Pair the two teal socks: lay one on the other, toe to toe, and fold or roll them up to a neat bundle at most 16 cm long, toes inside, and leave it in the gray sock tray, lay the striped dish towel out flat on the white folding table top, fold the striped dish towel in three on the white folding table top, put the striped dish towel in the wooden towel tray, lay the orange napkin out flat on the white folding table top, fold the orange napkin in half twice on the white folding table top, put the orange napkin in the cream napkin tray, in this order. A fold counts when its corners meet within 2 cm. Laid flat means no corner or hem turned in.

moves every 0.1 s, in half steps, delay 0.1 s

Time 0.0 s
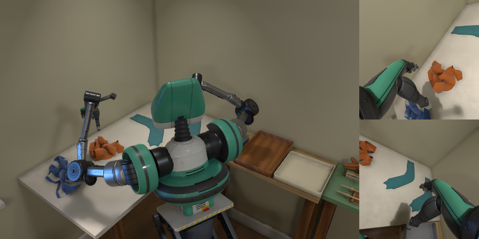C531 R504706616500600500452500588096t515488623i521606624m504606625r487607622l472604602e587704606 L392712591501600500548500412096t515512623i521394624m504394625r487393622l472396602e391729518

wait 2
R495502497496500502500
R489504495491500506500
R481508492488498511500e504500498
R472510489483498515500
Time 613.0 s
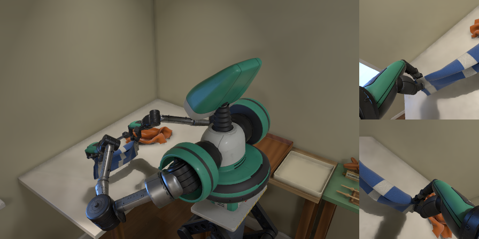C531 R440733586485598512423481561003t516532624i525548625m506551625r490543556l478542550e547712587 L404731541486598513573519435003t515463626i523445626m507444626r490457556l478459551e436703434

R494480506 L497480501e494488498
R498490503 Lm499510495
R499496502
L500500500
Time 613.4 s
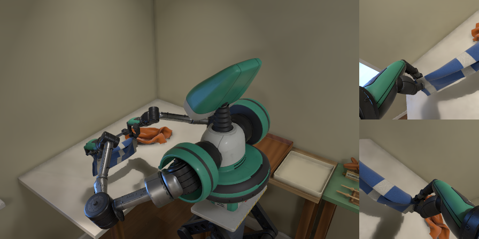C531 R439730587485598513423480561003t516532624i525548625m506551625r490543556l478542550e545711588 L403727541485598514573521435003t515463626i523445626m507444626r490457556l478459551e434701434

L500498500
hold
hold
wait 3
R481474514 L481476514
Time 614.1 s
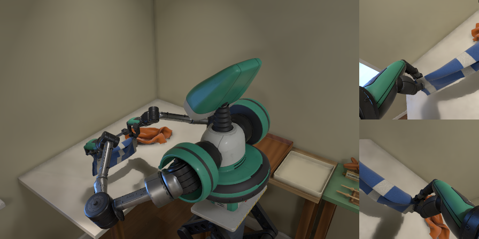C531 R439730587485598513423480561003t516532624i525548625m506551625r490543556l478542550e545711588 L403727541485598514573521435003t515463626i523445626m507444626r490457556l478459551e434701434

R471462522 L471462522
R511504490 L513504492
R551550462e550526504 L552550460
R515510488 L516510486
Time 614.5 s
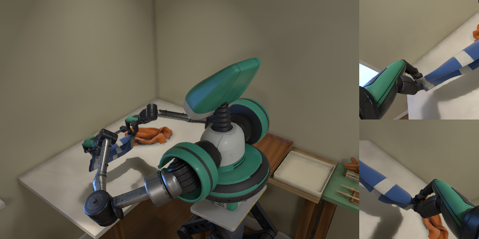C531 R439729587485598513423481561003t516532624i525548625m506551625r490543556l478542550e544709588 L403727541485598514573520435003t515463626i523445626m507444626r490457556l478459551e434700436

R463454528 L463454528
R488490507 L488488511
R542550468 L540550471
R534536477 L531536477
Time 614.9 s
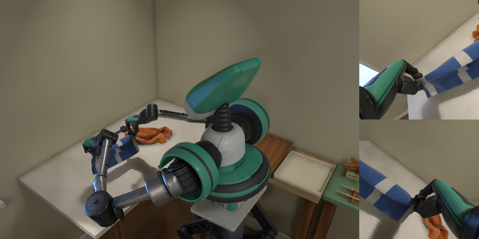C531 R440731586485598513423481561003t516532624i525548625m506551625r490543556l478542550e547712588 L405729540485598514573520435003t515463626i523445626m507444626r490457556l478459551e435702432

R493488507 L492488509
R479480515 L477480516
R487496508 L487496508
L496500502
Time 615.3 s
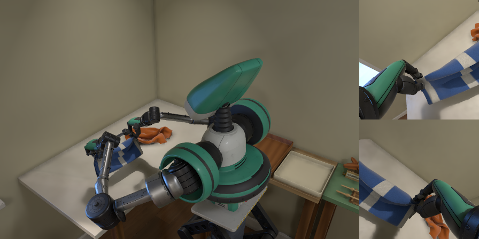C531 R439730587485598513423480561003t516532624i525548625m506551625r490543556l478542550e546711587 L404728541485598514573520435003t515463626i523445626m507444626r490457556l478459551e435701434

hold
hold
hold
hold
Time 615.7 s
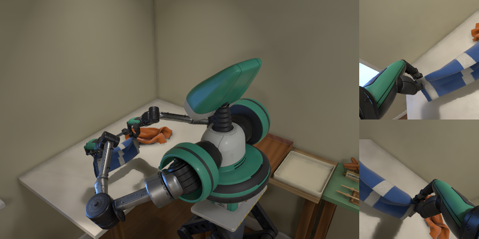C531 R439729587485598513423480561003t516532624i525548625m506551625r490543556l478542550e545711588 L404727541485598514573521435003t515463626i523445626m507444626r490457556l478459551e435701435

hold
hold
hold
hold
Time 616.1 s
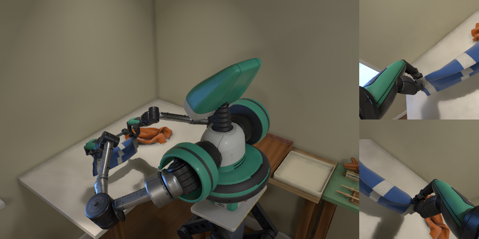C531 R439730587485598513423480561003t516532624i525548625m506551625r490543556l478542550e545711588 L404727541485598514573521435003t515463626i523445626m507444626r490457556l478459551e435701435

hold
hold
hold
hold
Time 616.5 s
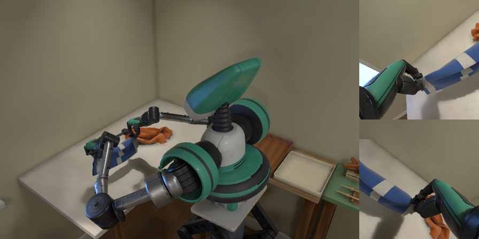C531 R439730587485598513423480561003t516532624i525548625m506551625r490543556l478542550e545711588 L404727541485598514573521435003t515463626i523445626m507444626r490457556l478459551e435701435

hold
hold
hold
hold
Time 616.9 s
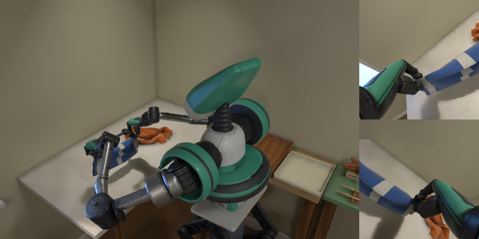C531 R439730587485598513423480561003t516532624i525548625m506551625r490543556l478542550e545711588 L404727541485598514573521435003t515463626i523445626m507444626r490457556l478459551e435701435

hold
hold
R505504496498500499500 L505504496498500499500
R510508492497500498500 L510512492497500498500e500494493
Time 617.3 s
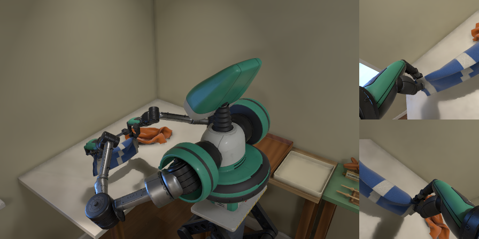C531 R439730587485598513423480561003t516532624i525548625m506551625r490543556l478542550e545711588 L404727541485598514573520435003t515463626i523445626m507444626r490457556l478459551e435701435

R514514490496500495500 L513518487496500495500
R515518488494500494500 L514520485494500494500
R515524488493500493500 L516526486493502493500
R513524492493500493500e505502503 L515526488493502493500
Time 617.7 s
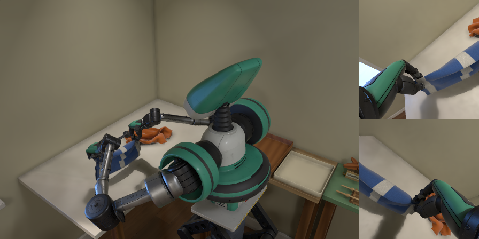C531 R442733584488599509422485561003t516532624i525548625m506551625r490543556l478542550e547712587 L407732538489599511574515434003t515463626i523445626m507444626r490457556l478459551e435701433

R510524492495498492500 L511528490493500493500
R508524495495498492500 L507528493493500493500
R505526496494500494500 L505526496494500494500
R504528498494500494500 L504528498496500495500
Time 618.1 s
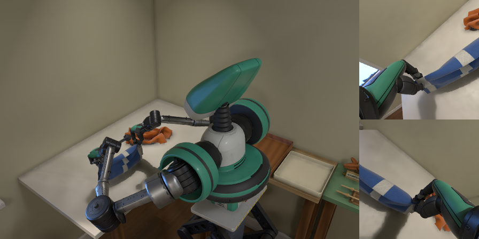C531 R444740583494600504421493561003t516532625i525548625m506551625r490543556l478542550e548713587 L409739536495600505574507433003t515463626i523445626m507445626r490457556l478459551e436703433

R500530500 L500532500498500496500
R499534502 L497536501
R496532502 L496534502
R495526504t501520494 L495526504
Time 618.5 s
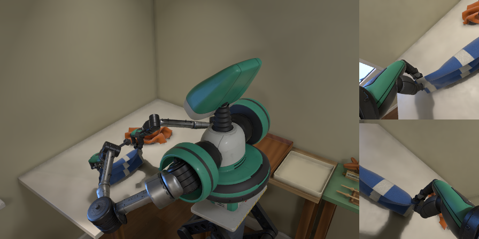C531 R444746583496600503421495561003t516532625i525548625m506551625r490543556l478542550e548714586 L409745536496600504574505433003t515463626i523445626m507445626r490457556l478459551e437705433

R494516506 L494514506
R491508506 L490506508
R485502509 L485502512
R479500515m499492496 L480502516
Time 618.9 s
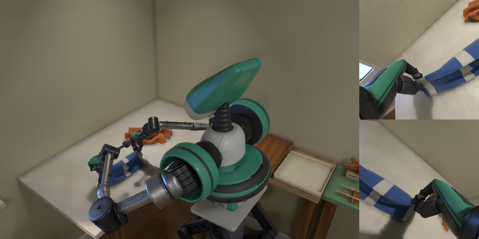C531 R442749585496600503421495561003t516532625i525548625m506551625r490543556l478542550e547715585 L406748538496600504574505433003t515463626i523445626m507445626r490457556l478459551e437706435

R476500518t501521493 L476502518
R474500521 L474500521
R474500521 L474500521
R475498520 L475500520
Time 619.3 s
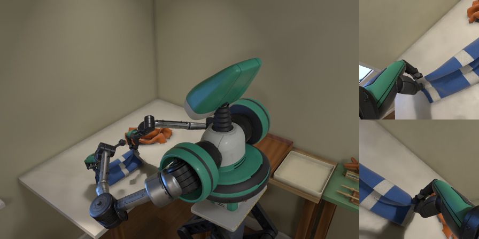C531 R437750588496600503421495561003t516532625i525548625m505551625r490543556l478542550e544714584 L402749542496600504574505433003t515463626i523445626m507445626r490457556l478459551e437706439

R479500515 L477498516e496492521
R484498514 L482498512
R493498507
L499500502
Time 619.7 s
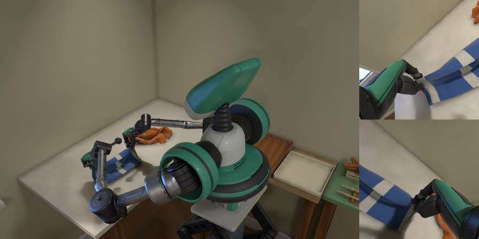C531 R433750592496600503421495561003t516532625i525548625m505551625r490543556l478542550e539713583 L397749545496600504574505433003t515463626i523445626m507445626r490457556l478459551e436705444

R501500498
hold
hold
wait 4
R496496502 L496494502
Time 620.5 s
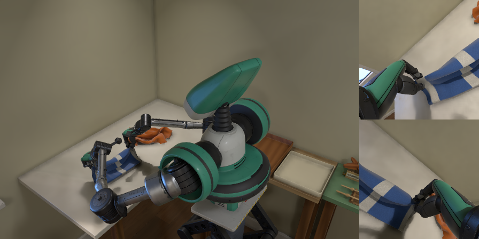C531 R433750592496600503421495561003t516532625i525548625m505551625r490543556l478542550e539713583 L397749545496600504574505433003t515463626i523445626m507445626r490457556l478459551e436705444

R491494506 L492492505
R489490510 L490488508
R486488510 L486486510
R485486512 L485484512
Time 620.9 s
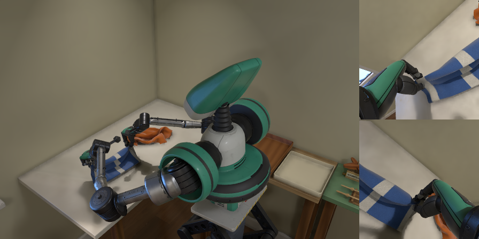C531 R430748593496600503421495561003t516532625i525548625m505551625r490543556l478542550e537712583 L395747547496600504574505433003t515463626i523445626m507445626r490457556l478459551e436704446

R485486512 L488484511
R485488512 L488484511
R483486511 L485486512
R485484512 L483484511
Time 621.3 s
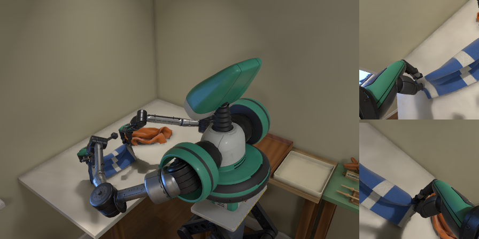C531 R427746596496600503421495561003t516532625i525548625m505551625r490543556l478542550e535710582 L392744549496600504574505433003t515463626i523445626m507445626r490457556l478459551e435703449

R485484512 L485484512
R486484510e486482503 L488484511
R490482508 L490482508
R493480507 L491480506
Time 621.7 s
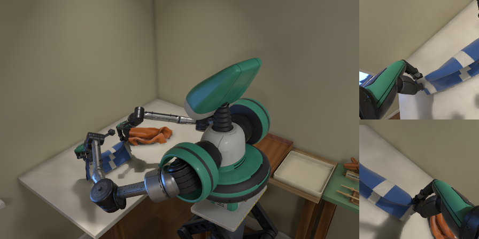C531 R424742598496600503421495561003t516532625i525548625m505551625r490543556l478542550e531707582 L389741552496600504574505433003t515463626i523445626m507445626r490457556l478459551e435701452

R494482506 L492482505
R495486504 L495486504
R496490502 L496490502
R499494502 L499494502
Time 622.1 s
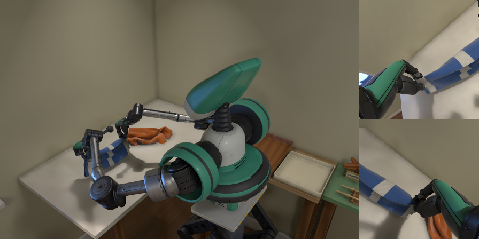C531 R423739599496600503421495561003t516532625i525548625m505551625r490543556l478542550e530705582 L388737553496600504574505433003t515463626i523445626m507445626r490457556l478459551e435700454

hold
hold
hold
hold
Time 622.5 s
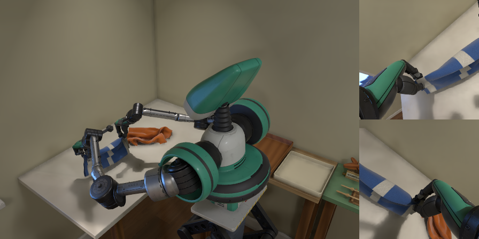C531 R423739599496600503421495561003t516532625i525548625m505551625r490543556l478542550e529704582 L388737553496600504574505433003t515463626i523445626m507445626r490457556l478459551e435700454

hold
hold
hold
hold
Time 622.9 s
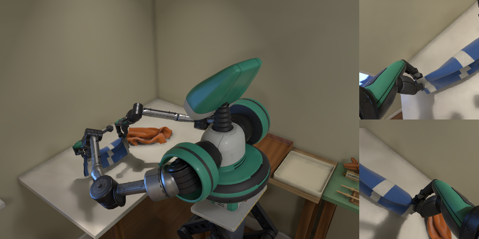C531 R423739599496600503421495561003t516532625i525548625m505551625r490543556l478542550e529704582 L388737553496600504574505433003t515463626i523445626m507445626r490457556l478459551e435700454

hold
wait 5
R505498496 L506498494
R513498492 L514498490
R520498487501500498500 L519500486
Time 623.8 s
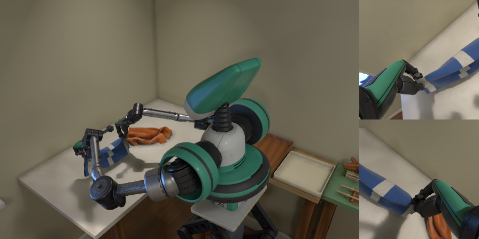C531 R423739599496600503421495561003t516532625i525548625m505551625r490543556l478542550e530704582 L388737552496600504574505433003t515463626i523445626m507445626r490457556l478459551e435700454

R524498482 L521498483
R525498480 L524498482500498500500
R526500481500500500500 L525500480
R526500481 L525500480
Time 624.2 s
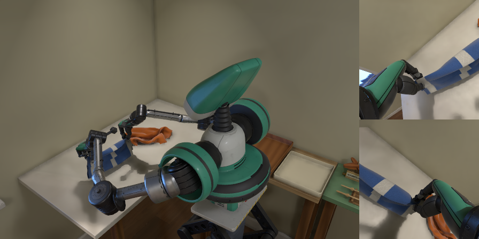C531 R428739595496600504421495561003t516532625i525548625m505551625r490543556l478542550e534707584 L393737549496600504575506434003t515463626i523445626m507445626r490457556l478459551e434701449

R526502481 L525502480e499498476
R527506480 L527506480
R527510480 L527510480
R520514484 L520514484
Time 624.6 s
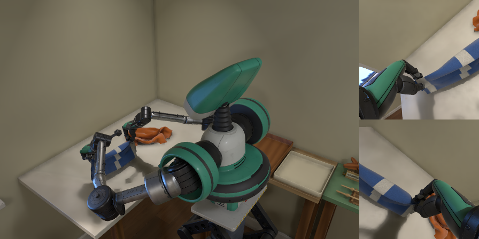C531 R434740591496600504421495561003t516532625i525548625m505551625r490543556l478542550e539709585 L399738544496600504575506434003t515463626i523445626m507445626r490457556l478459551e435701443

R510516492 L510516492
R497522501 L497520501
R487524508 L487524508
R482518512 L481520514
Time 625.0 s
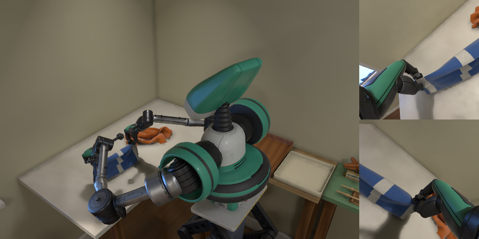C531 R436744590496600504421495561003t516532625i525548625m505551625r490543556l478542550e541711585 L400742543496600504575506434003t515463626i523445626m507445626r490457556l478459551e435703441

R480510516 L482510517
R479504517 L480502516
R479500517 L479500517500500500500
R479500517 L476498518
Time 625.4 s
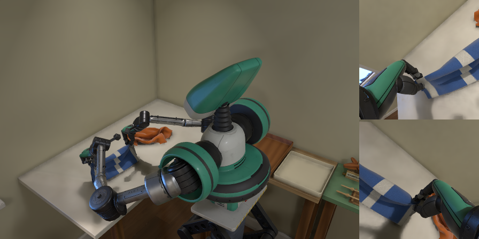C531 R431746593496600503421495561003t516532625i525548625m505551625r490543556l478542550e538711583 L396744547496600504575505434003t515463626i523445626m507445626r490457556l478459551e436704445

R476500518 L476498518
R476498518 L476500518
R480498516 L479500517
R484500514 L482498512
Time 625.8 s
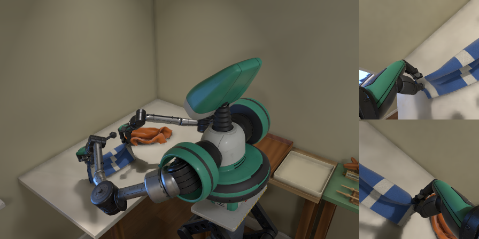C531 R426746597497600503421495561003t516532625i525548625m505551625r490543556l478542550e533709582 L390745551497600503575505434003t515463626i523445626m507445626r490457556l478459551e436703451

R489498510 L489498510
R493498503 L494498506
hold
R500500500
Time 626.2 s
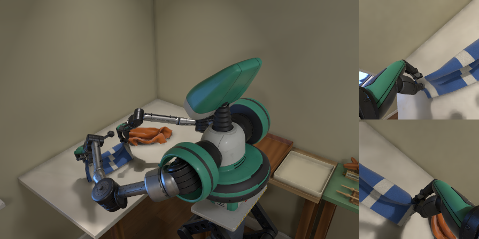C531 R424746599496600503421495561003t516532625i525548625m505551625r490543556l478542550e531707581 L388744553497600503575505434003t515463626i523445626m507445626r490457556l478459551e436702454

hold
hold
hold
R504484498 L504484498
R509466494e506488513 L509468494
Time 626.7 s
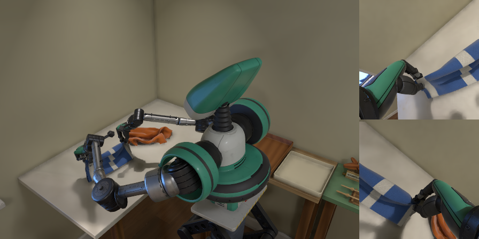C531 R424745599496600504421495561003t516532625i525548625m505551625r490543556l478542550e531707581 L388743552496600504575505434003t515463626i523445626m507445626r490457556l478459551e436702454

R517452489 L517454489500502500500
R520446484 L523448484e488480478
R526448479499500497500 L527448480499500497500
R531452475496500495500 L532454476496500495500
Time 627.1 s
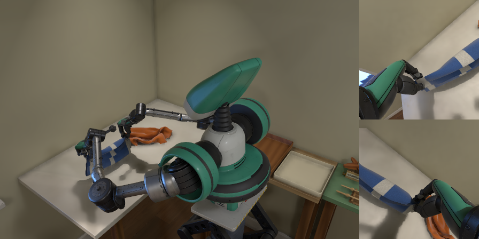C531 R427736596496600504421495561003t516532625i525548625m505551625r490543556l478542550e533705584 L392734550496600504574505433003t515463626i523445626m507445626r490457556l478459551e434700451

R534460474496500495500 L534460474496500495500
R534468474496500495500 L534466474496500495500
R531478477 L530476476495500497500
R523484484498500496500 L524484482
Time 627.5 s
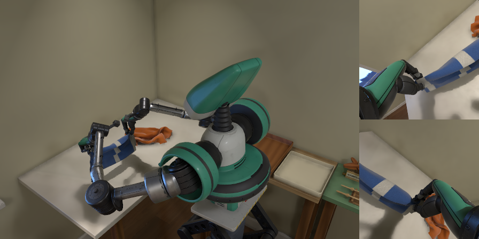C531 R436727590499600502421498561003t516532625i525548625m505551625r490543556l478542550e537705587 L400726544499600501575501433003t515463626i523445626m507445626r490457556l478459551e433697445

R511492490 L511492490
R504496498 L502498497499500497500
hold
hold
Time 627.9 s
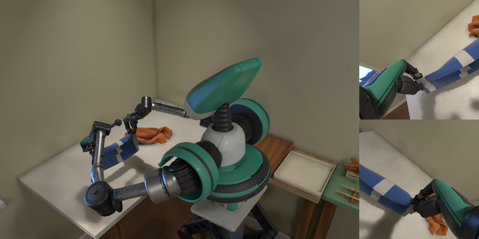C531 R437726589500600501421500561003t516532625i525548625m505551625r490543556l478542550e537705587 L401725543500600501575500433003t515463626i523445626m507445626r490457556l478459551e433697444

hold
hold
hold
R493500503 L495498504
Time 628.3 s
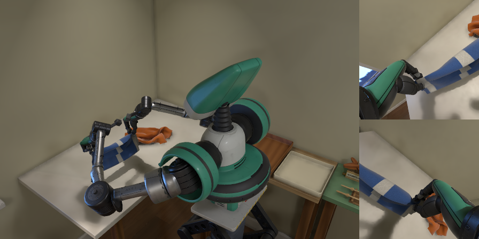C531 R437726589500600501421500561003t516532625i525548625m505551625r490543556l478542550e537705587 L402725543501600501575500433003t515463626i523445626m507445626r490457556l478459551e433697444

R464500527 L466498526
R448500540 L451500539
R506500494 L509502494
R585498431e564528522 L585502431e501510415
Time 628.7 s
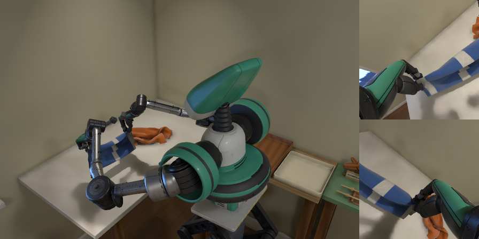C531 R431727594501600500421501561003t516532625i525548625m505551625r490543556l478542550e532702585 L396725547501600500575499433003t515463626i523445626m507445626r490457556l478459551e433696450

R573496442 L570496440
R477496516 L477494516
R407502573 L409502574
R462506530 L460510532
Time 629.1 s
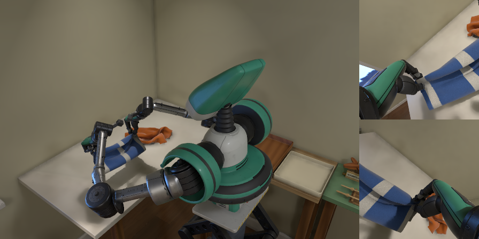C531 R433726592500600501421500561003t516532625i525548625m505551625r490543556l478542550e533703585 L398724545500600501575500433003t515463626i523445626m507445625r490457556l478459551e433696448

R562502452 L559508453
R587490435 L582494432e501506425
R503488499e494490501 L498486499
R415498569 L412494569
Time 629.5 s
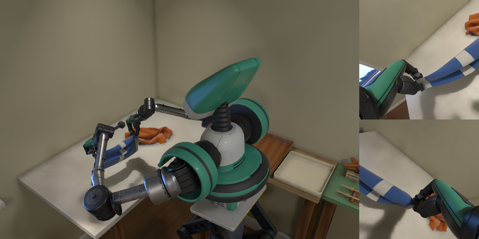C531 R442726585500600501421499561003t516532625i525548625m505551625r490543556l478542550e540707588 L406725539500600501575501433003t515463626i523446626m507445625r490457556l478459551e433698440

R435510553 L436508554
R513510492 L513508492
R547496464 L544496462
R534486474 L534488474
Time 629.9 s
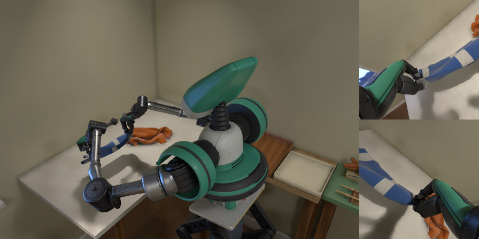C531 R435727590501600501421500561003t516532625i525548625m505551625r490543556l478542550e536704587 L399726544501600500575500433003t515463626i523445626m507445625r490457556l478459551e432697445

hold
L496504502
hold
hold
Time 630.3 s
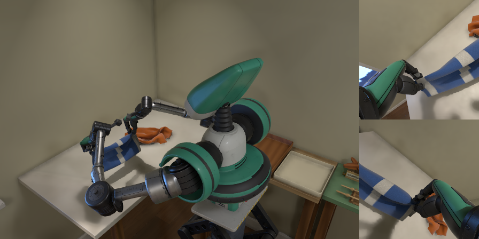C531 R437727589500600501421500561003t516532625i525548625m505551625r490543556l478542550e537705587 L401725543500600501575500433003t515463626i523445626m507445625r490457556l478459551e433697444

hold
hold
R502496497 L503496499
R501498498 L503496499
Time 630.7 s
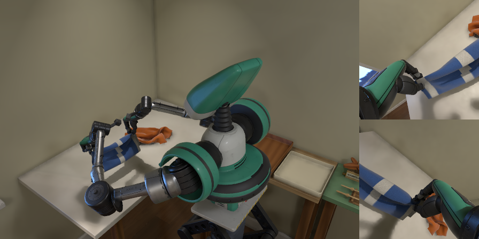C531 R437726589500600501421500561003t516532625i525548625m505551625r490543556l478542550e537705587 L401725543500600501575500433003t515463626i523446626m507445625r490457556l478459551e433697444

R501498498
hold
hold
hold
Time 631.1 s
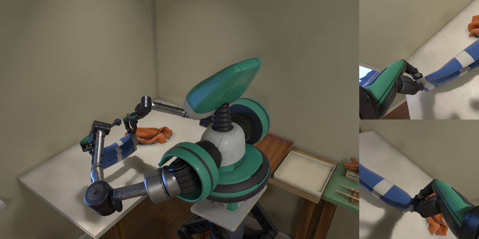C531 R437726589500600501421500561003t516532625i525548625m505551625r490543556l478542550e537705587 L401724543501600501575500433003t515463626i523446626m507445625r490457556l478459551e433697444

hold
hold
hold
hold
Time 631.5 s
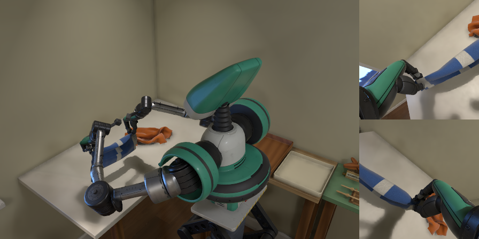C531 R437726589500600501421500561003t516532625i525548625m505551625r490543556l478542550e537705587 L401724543501600501575500433003t515463626i523446626m507445625r490457556l478459551e433697444

hold
hold
hold
hold
